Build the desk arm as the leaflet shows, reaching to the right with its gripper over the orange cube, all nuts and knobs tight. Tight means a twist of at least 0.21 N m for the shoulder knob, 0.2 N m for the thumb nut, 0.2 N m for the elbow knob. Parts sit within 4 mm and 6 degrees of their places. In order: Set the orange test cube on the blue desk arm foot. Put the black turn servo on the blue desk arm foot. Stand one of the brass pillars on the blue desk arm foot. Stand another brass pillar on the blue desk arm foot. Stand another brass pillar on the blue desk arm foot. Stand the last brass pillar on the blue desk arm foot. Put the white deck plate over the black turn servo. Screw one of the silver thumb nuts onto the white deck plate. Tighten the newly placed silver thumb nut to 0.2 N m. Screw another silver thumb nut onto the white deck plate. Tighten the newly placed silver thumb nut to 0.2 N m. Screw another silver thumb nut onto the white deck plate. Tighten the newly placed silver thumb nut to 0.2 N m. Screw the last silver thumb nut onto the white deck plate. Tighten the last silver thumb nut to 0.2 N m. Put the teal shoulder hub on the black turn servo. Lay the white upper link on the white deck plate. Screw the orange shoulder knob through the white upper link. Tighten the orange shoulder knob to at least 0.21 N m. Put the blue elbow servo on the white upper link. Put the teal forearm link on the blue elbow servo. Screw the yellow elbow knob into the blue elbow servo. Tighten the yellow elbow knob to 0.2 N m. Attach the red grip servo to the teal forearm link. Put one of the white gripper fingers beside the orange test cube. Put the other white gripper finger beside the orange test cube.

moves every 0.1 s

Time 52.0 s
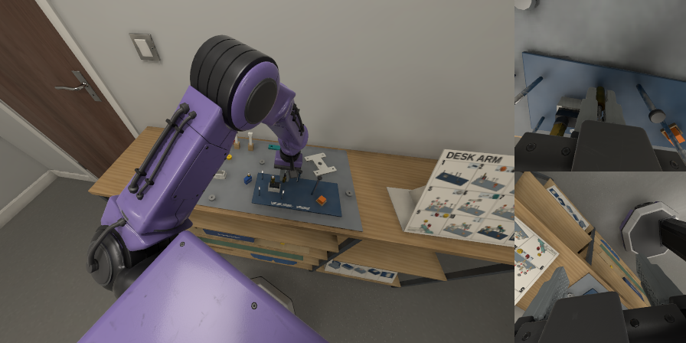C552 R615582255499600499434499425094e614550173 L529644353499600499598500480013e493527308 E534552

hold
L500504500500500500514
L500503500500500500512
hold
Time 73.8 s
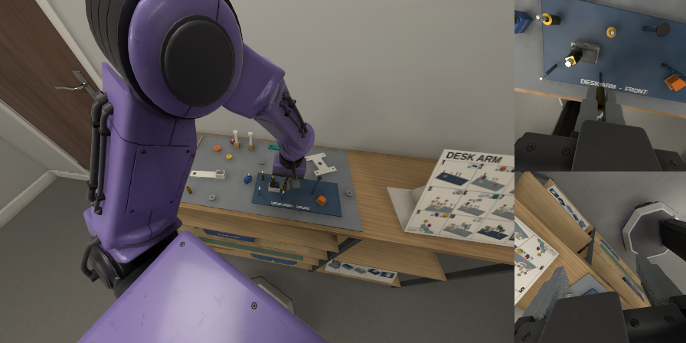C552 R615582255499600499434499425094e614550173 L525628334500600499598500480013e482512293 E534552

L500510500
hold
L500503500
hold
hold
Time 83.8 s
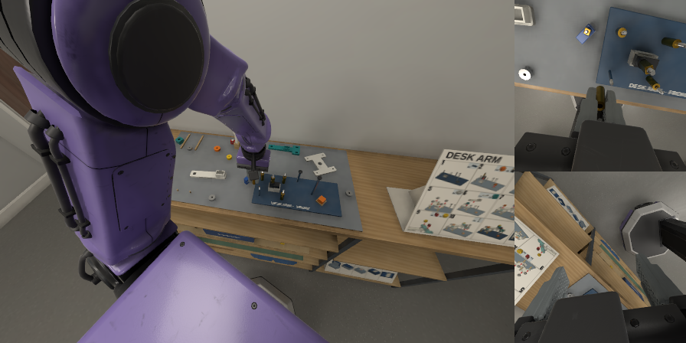C552 R615583255499600499434499425094e614550173 L499624338499600499598501480013e477507284 E534552

L519510499e503504512
L508511500
L501508500
hold
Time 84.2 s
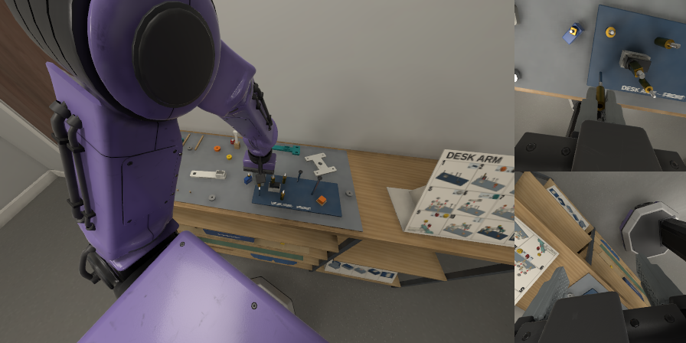C552 R615582255499600499434499425094e614550173 L503627338500600499598500480013e478508287 E534552

hold
hold
hold
L500502500
L500505500
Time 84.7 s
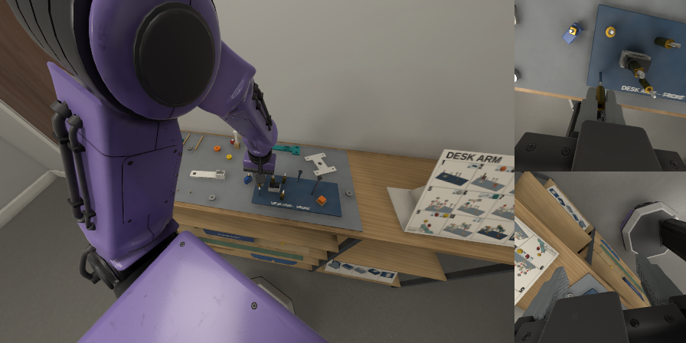C552 R615582255499600499434499425094e614550173 L503628338500600499598500480013e478509288 E534552

L500508500
L500509500
L500507500
hold
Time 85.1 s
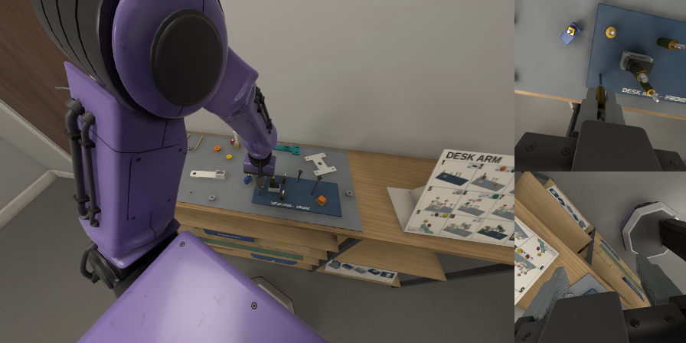C552 R615582255499600499434499425094e614550173 L503630338500600499598500480013e479510290 E534552

hold
hold
L500503500
L500506500
L499507500
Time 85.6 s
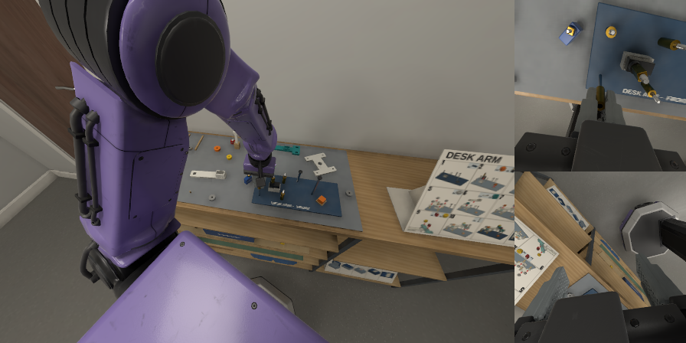C552 R615582255499600499434499425094e614550173 L503631338500600499598500480013e480510291 E534552

L499506500
L500504500
L501503500
L502502500
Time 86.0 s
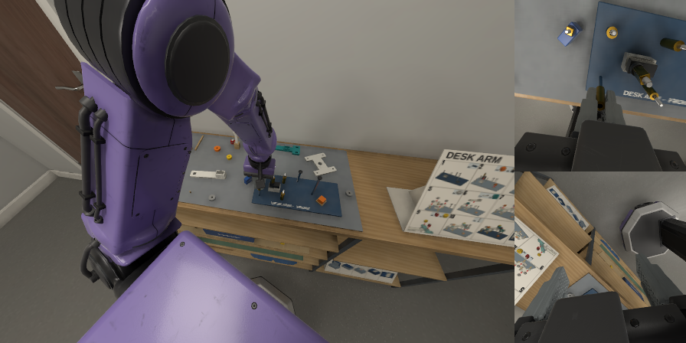C552 R615582255499600499434499425094e614550173 L503633338500600499598500480013e480511292 E534552

L503502500
hold
L502501500
L501503500
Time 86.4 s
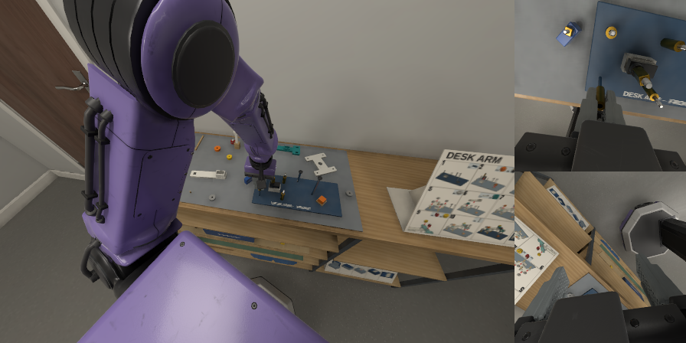C552 R615582255499600499434499425094e614550173 L503634338499600499598501480013e482511292 E534552

L500504500
L499504500
hold
hold
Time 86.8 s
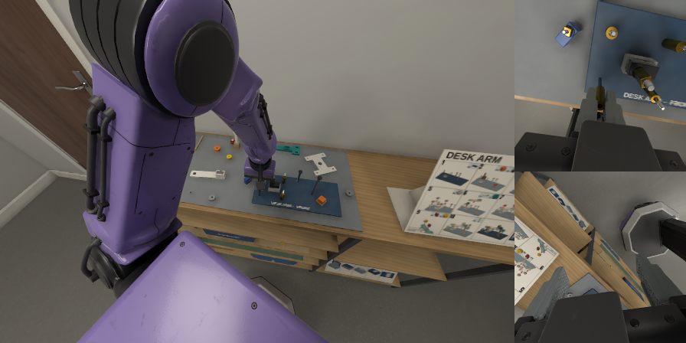C552 R615583255499600499434499425094e614550173 L503635338500600499598500480013e481511293 E534552

hold
L500510500
L500520500
L500525500
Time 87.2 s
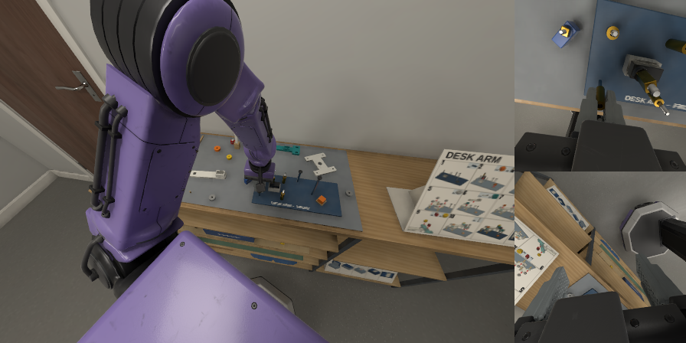C552 R615582255499600499434499425094e614550174 L503638338500600499598500480013e482513295 E534552

L500523501
L500517500
L500513499
L500507499
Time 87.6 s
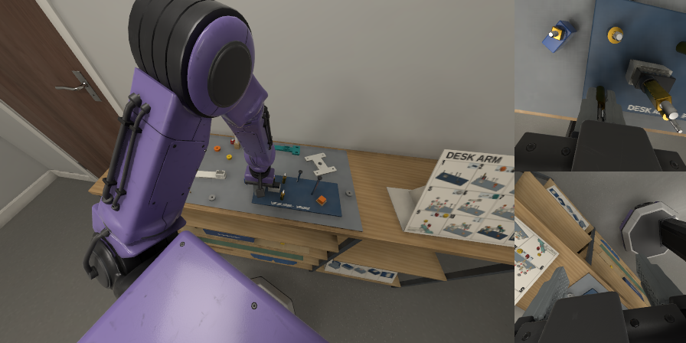C552 R615582255499600499434499425094e614550173 L503645338500600499598500480013e485516300 E534552

L500504500500500500515
L500502500500500500512
hold
hold
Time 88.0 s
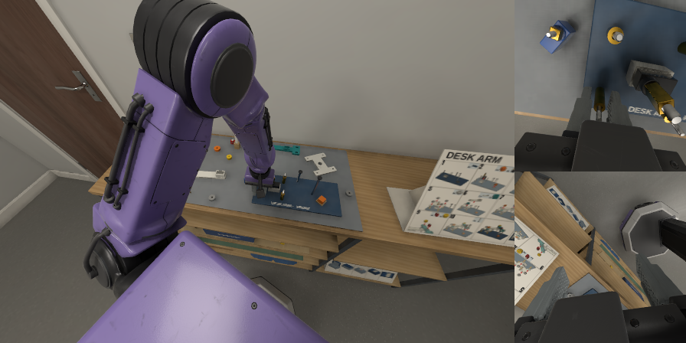C552 R615583255499600499434499425094e614550173 L503646338500600499598500480025e485517300 E534552

L499497500
L499488500
L500476500
L501464500
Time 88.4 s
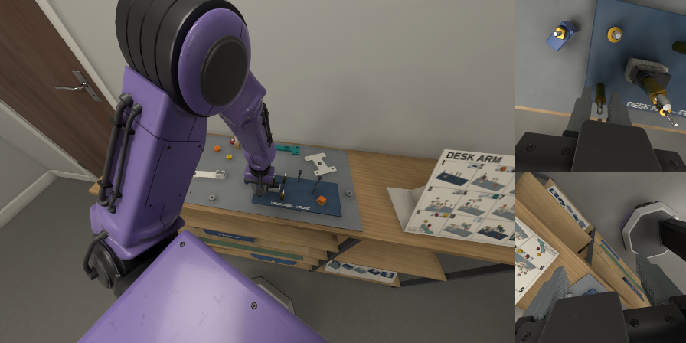C552 R615583255499600499434499425094e614550173 L503641338500600499598500480025e483515298 E534552

L501457500
L500455500
L499458500
L499466500
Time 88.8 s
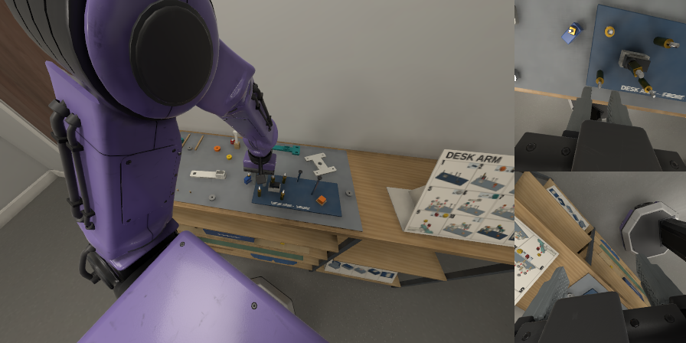C552 R615582255499600499434499425094e614550173 L503626338500600500598500480025e478508288 E534552

L499474500
L500485500
L500493500
hold
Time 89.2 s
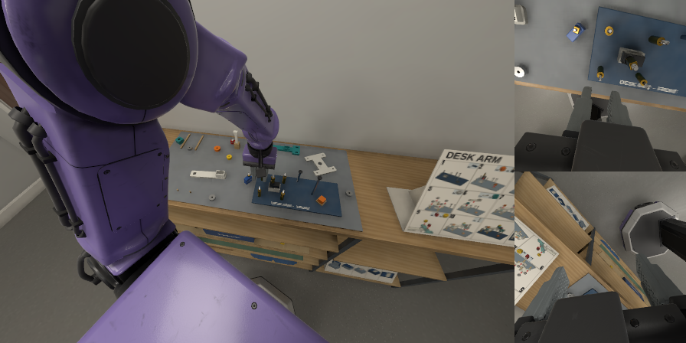C552 R615582255499600499434499425094e614550173 L503621338500600500598500480025e475506284 E534552

hold
B500500499
B500500489
B500500472
L501500499 B500500453
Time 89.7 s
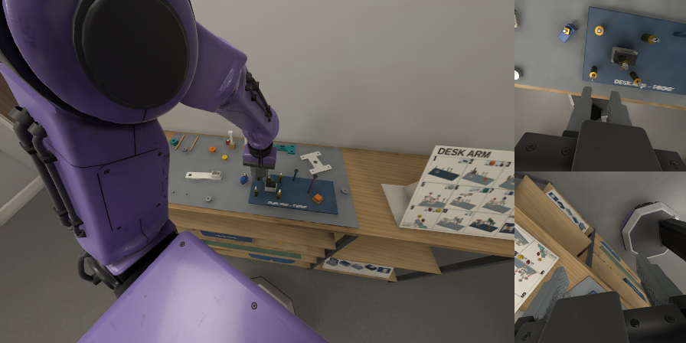C552 R615582255499600499434499425094e614550173 L503621338500600499598500480025e475506283 E534552

R501500498 B500500441
R501500497 B500500437
B500500442
L500500500 B500500456
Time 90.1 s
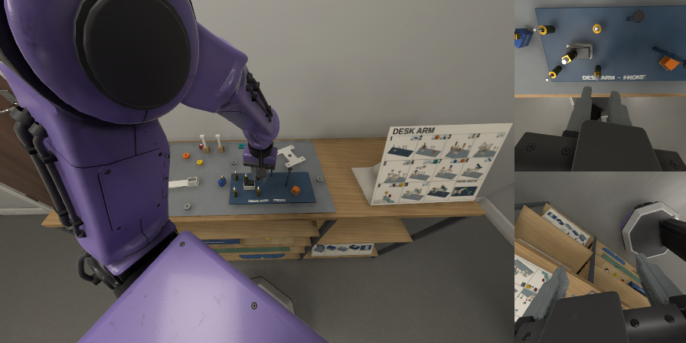C552 R615583255499600500434499425094e615550175 L503621338499600499598500480025e474507284 E534552

R499500501 L499500501 B500500475
R499500502
R499500503 L498500501
hold
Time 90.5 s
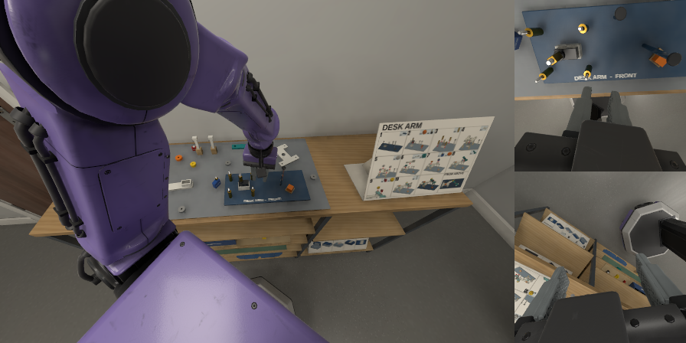C552 R615583255499600499434499425094e614550173 L503621338500600499598500480025e475506284 E534552

hold
hold
hold
hold
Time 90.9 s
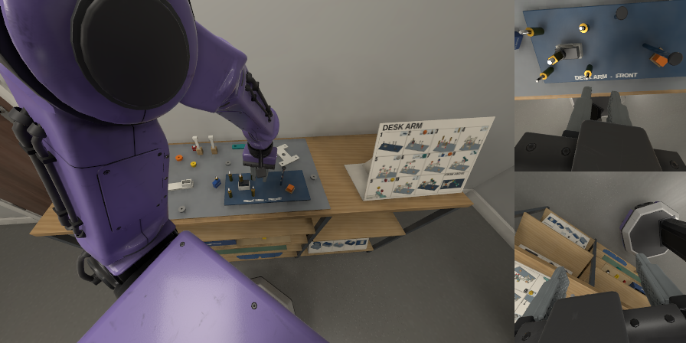C552 R615583255499600499434499425094e614550173 L503620338500600499598500480025e475506284 E534552

L500499502500500500535
L503491508500497500500
L508484517500494500500
L518485533500488500500
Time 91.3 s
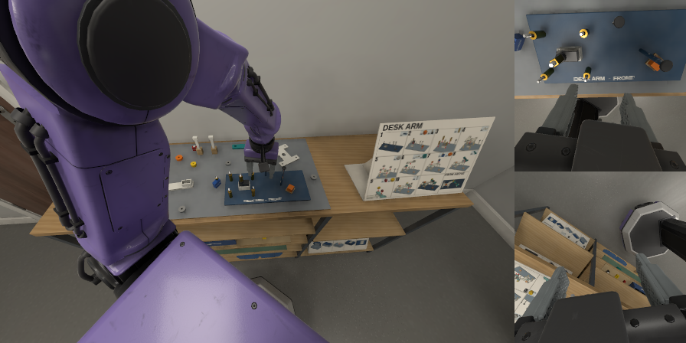C552 R615582255499600499434499425094e614550173 L505617341500600499599500484060e475507284 E534552

L525492547500483500500
L530499557500479500500
L531501560500478500500
L531501560500478500500
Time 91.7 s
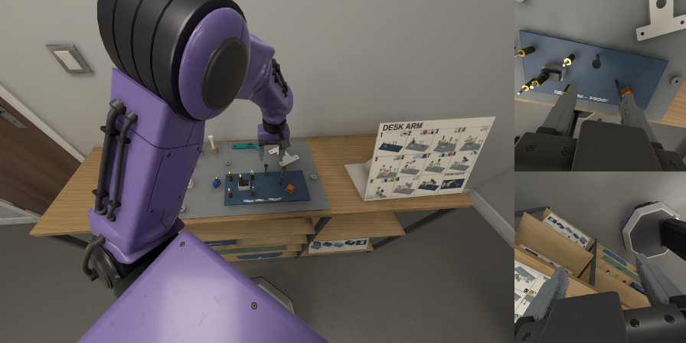C552 R615583255499600499434499425094e614550173 L515616360499600498600501508060e483513294 E534552

L531500560501478500500
L531501561501478499500
L531502561501478499500
L530508559501479499500
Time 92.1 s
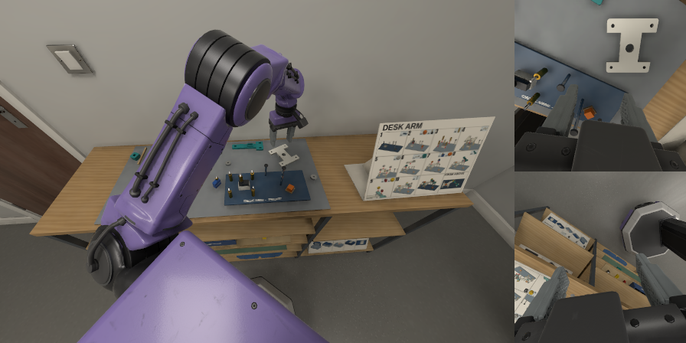C552 R615582255499600500434499425094e614550173 L526616381500600498594501534060e490527310 E534552

L528516555501481500500
L521530541501485500500
L515542527501490500500
L508550513
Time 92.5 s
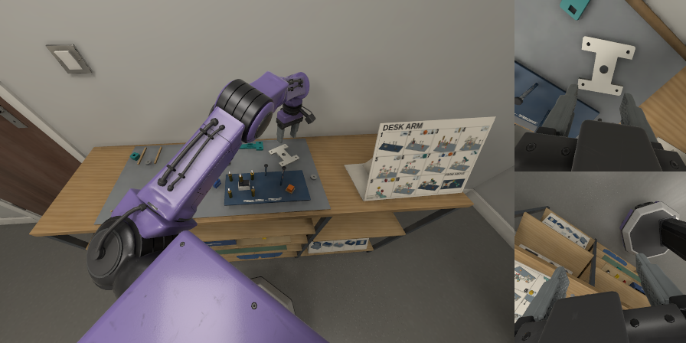C552 R615582255499600499434499425094e614550173 L534627394499600498587502549060e493546323 E534552

L503550505
L501543502
L500533501501500499500
L500520501
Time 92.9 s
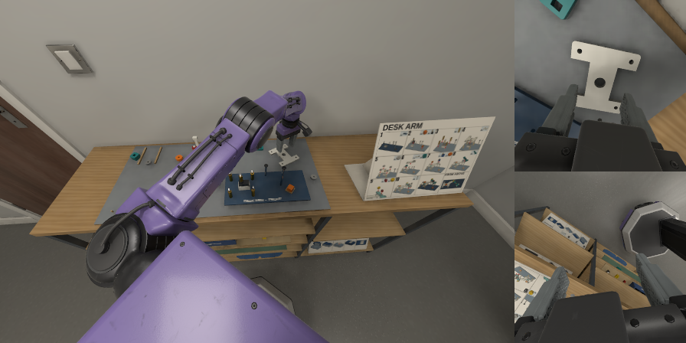C552 R615582255499600499434499425094e614550173 L534640395500600499587501550060e495556326 E534552

hold
hold
hold
hold
L500511500500501500500
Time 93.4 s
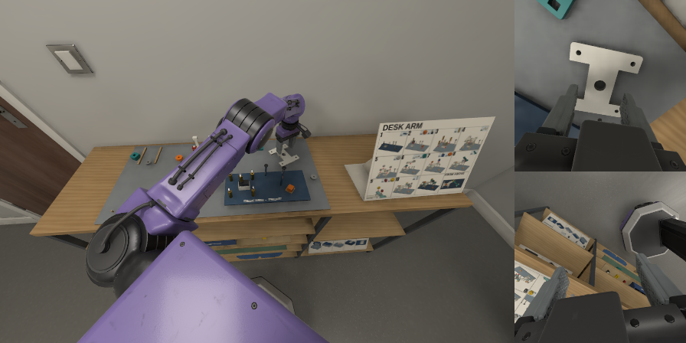C552 R615582255499600499434499425094e614550173 L534642395500600499587500550060e495557326 E534552

L499522500
L499528500500502500500
L499524501
L500515500
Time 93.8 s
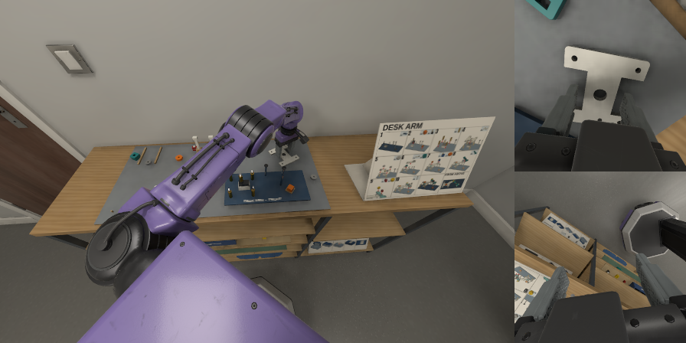C552 R615582255499600499434499425094e614550173 L534649395500600499588501548060e495562327 E534552

hold
hold
hold
hold
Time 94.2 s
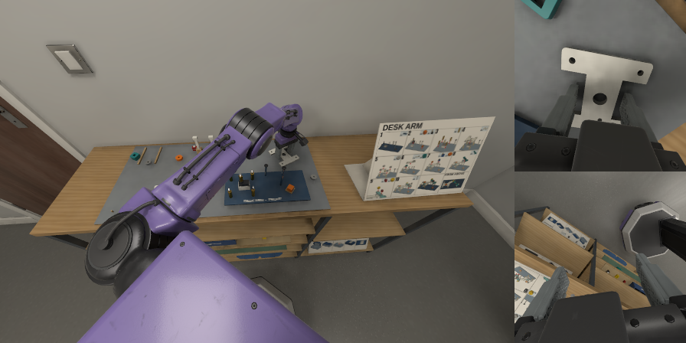C552 R615583255499600499434499425094e614550173 L534652395500600499588500548060e495563328 E534552

L500500501500500500460
L500500500500500500460
L500500500500500500460
L500500500500500500490
L500493500500500500490
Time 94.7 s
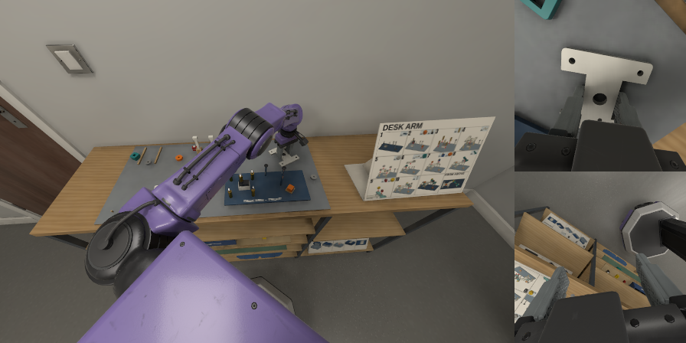C552 R615583255499600499434499425094e614550173 L534652395500600499588500548044e495563328 E534552

L499481500500500500490
L499472500
L500471500
L500478499
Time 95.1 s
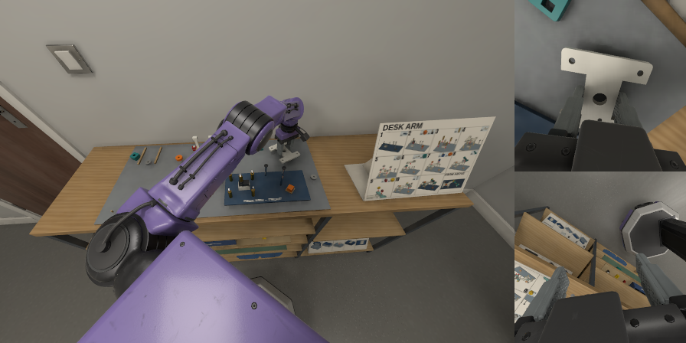C552 R615583255499600499434499425094e614550173 L534646395500600499588500548044e495558326 E534552

L500487500
hold
hold
hold
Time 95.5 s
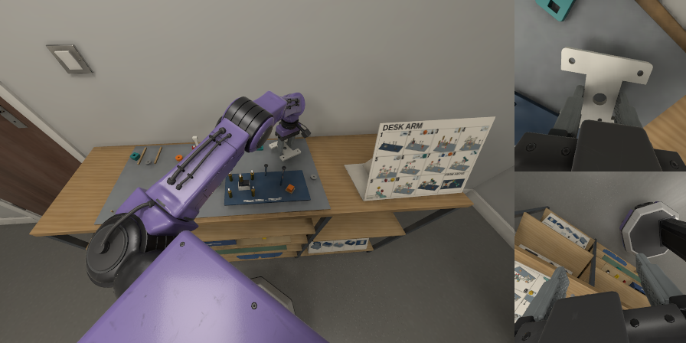C552 R615582255499600499434499425094e614550173 L534641395500600499588500548044e495556326 E534552

hold
L498487498500502500500
L494475495500506500500e501477490
L484465485500519500500e498456482
L472465473500532500500
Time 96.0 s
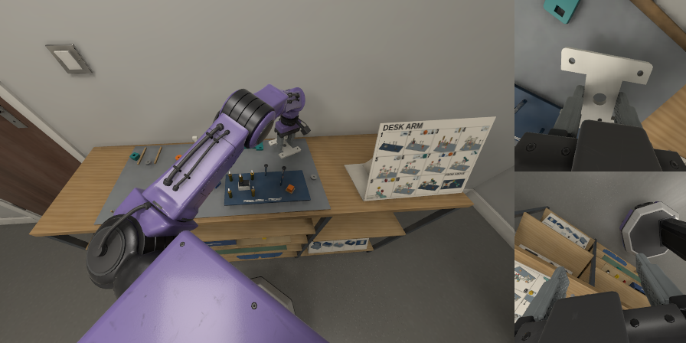C552 R615583255499600499434499425094e614550173 L532635394500600499591500541044e494549323 E534552

L462471462500545500500
L457478456500552500500
L454484453499556501500
L454486452499557501500
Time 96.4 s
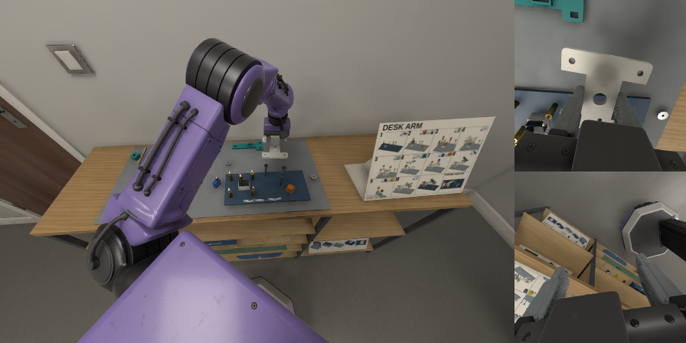C552 R615583255499600499434499425094e614550173 L518626380501600500599499485044e487527314 E534552

L454486452499558501500
L454486452499558501500
L454486452499558501500
L454487453499557501500
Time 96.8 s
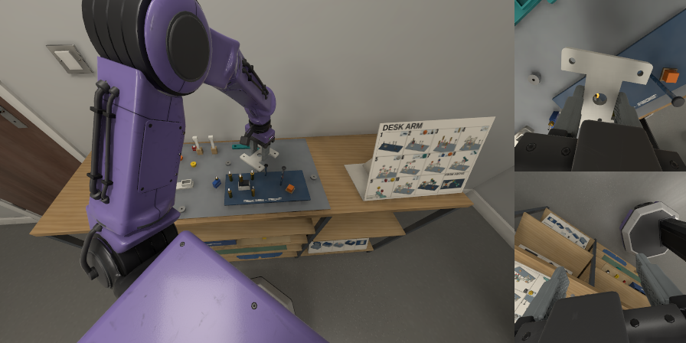C552 R615583255499600499434499425094e614550173 L501622364500600500566500425044e470513306 E534552

L456489455499555501500
L460493459499550501500
L471503469500537501500
L483513481500523501500
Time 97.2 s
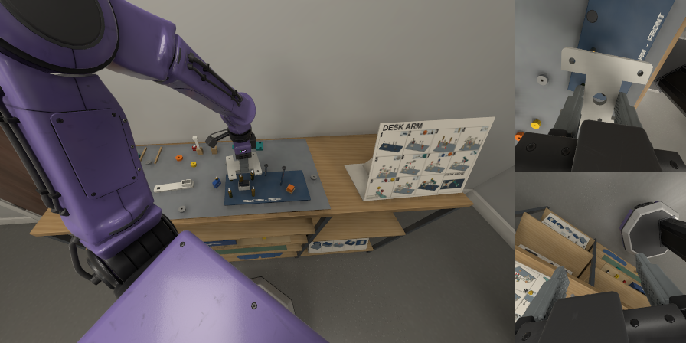C552 R615582255499600499434499425094e614550174 L487619349500600501513501401044e452506299 E534552

L493517492
L498515498499504500500
L500509500
hold
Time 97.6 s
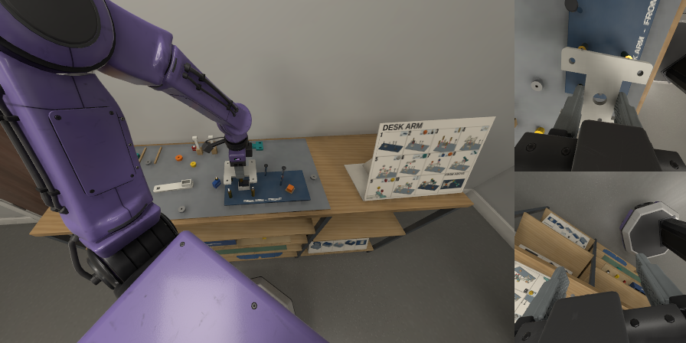C552 R615583255499600499434499425094e614550173 L485624347499600500503500400044e451507301 E534552

hold
hold
L500500500
L500501500
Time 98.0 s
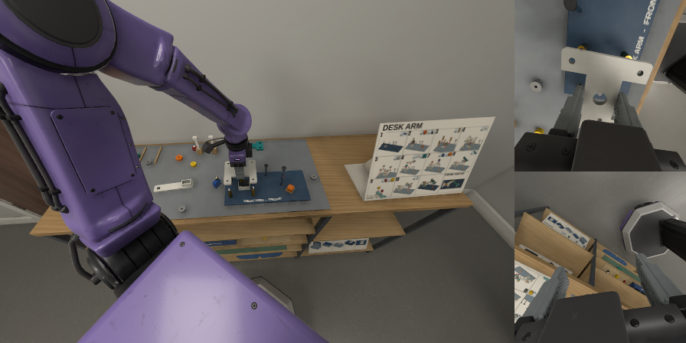C552 R615582255499600499434499425094e614550173 L485624347499600500503500400044e451507301 E534552

L499505500
L499510500
L499516500
L500519500
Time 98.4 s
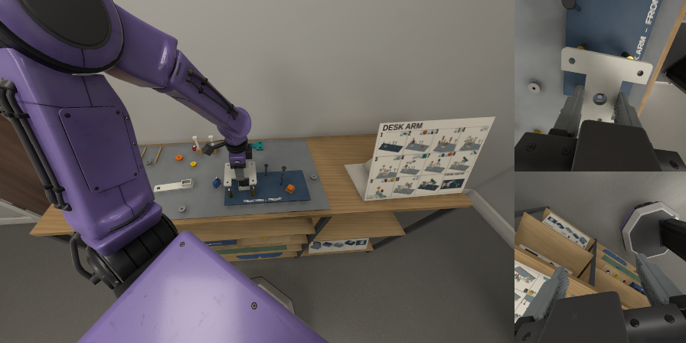C552 R615582255499600499434499425094e614550173 L485627347499600500503500400044e452508303 E534552

L500516500
L500511500
hold
hold
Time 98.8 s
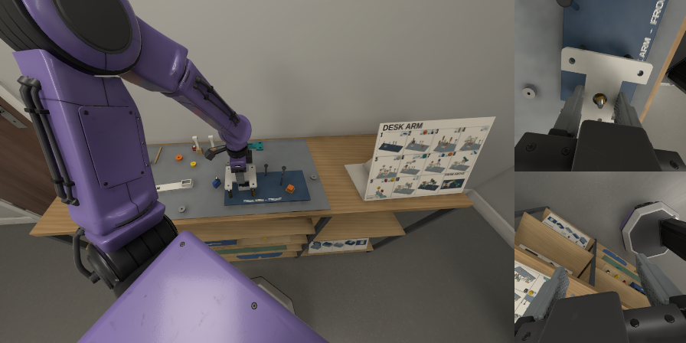C552 R615583255499600499434499425094e614550173 L485632347499600500503500400044e454510306 E534552

hold
L500501500
L500503500
L500506499
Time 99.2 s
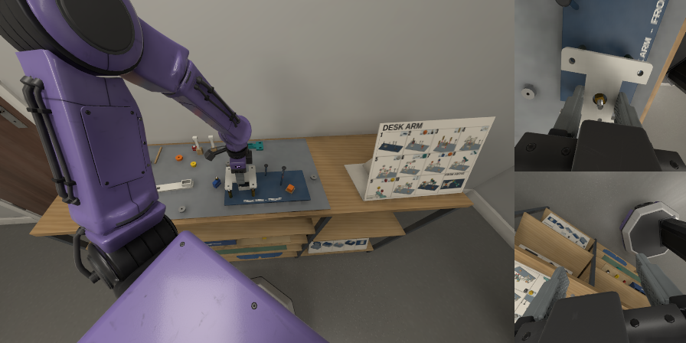C552 R615583255499600499434499425094e614550173 L485632347499600500503500400044e454510307 E534552

L500508499
L500507499
hold
hold
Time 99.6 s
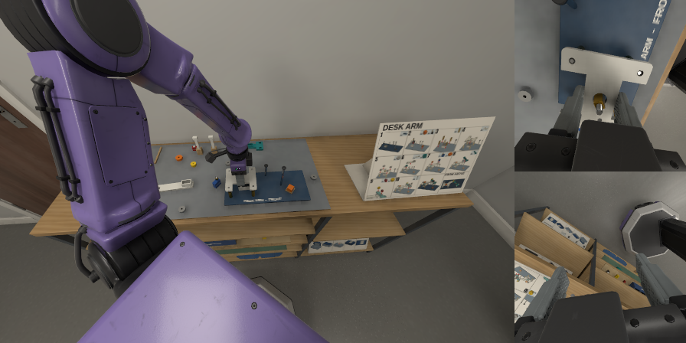C552 R615583255499600499434499425094e614550173 L485635347499600500503500400044e456511308 E534552

hold
L499502500
L499505501
L499506502
L499506502
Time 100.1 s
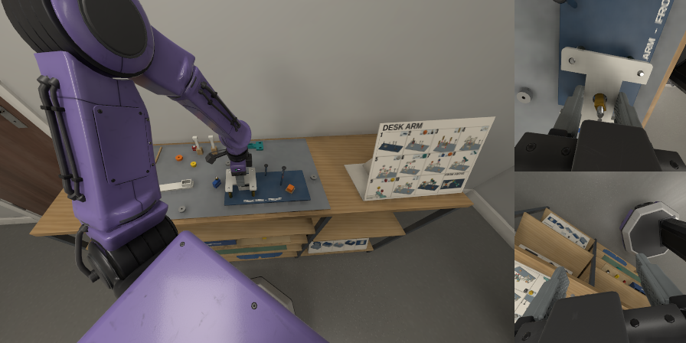C552 R615583255499600499434499425094e614550173 L484636347499600500503500400044e456512309 E534552

L500504500
L501503499
L502502499
L502501499
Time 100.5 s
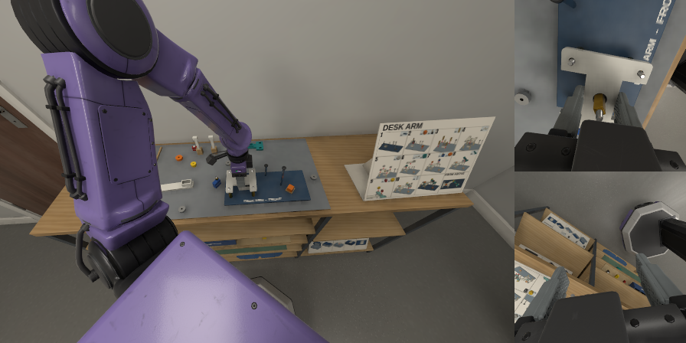C552 R615582255499600499434499425094e614550173 L485638347499600500503500400044e457512310 E534552

L502501499
L501501499
L500504500
L499506501
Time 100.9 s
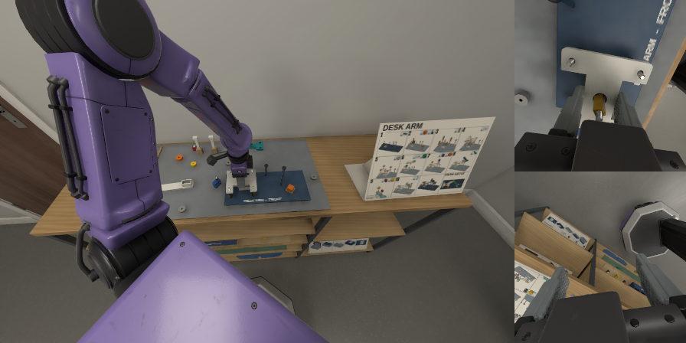C552 R615582255499600499434499425094e614550173 L485638347499600500503500400044e457512310 E534552

L499506501500500500500
hold
hold
hold
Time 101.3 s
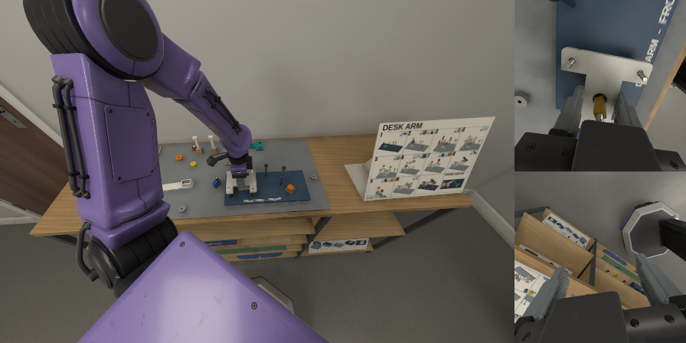C552 R615583255499600499434499425094e614550173 L485639347499600500503500400044e458513311 E534552

hold
hold
L500501500500500500514
L500501500500500500513
hold
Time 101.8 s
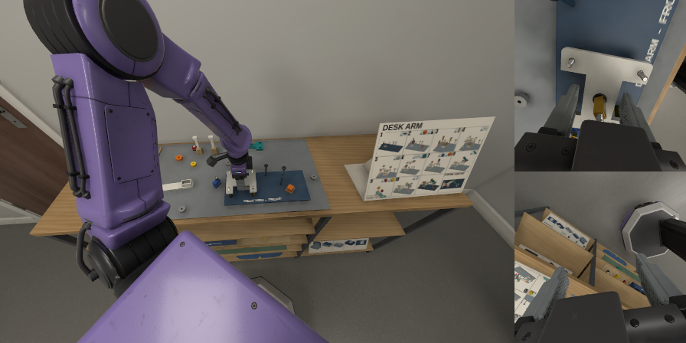C552 R615583255499600499434499425094e614550173 L485640347499600500503500400058e458513311 E534552

hold
L500498500
L500486500
L500472500
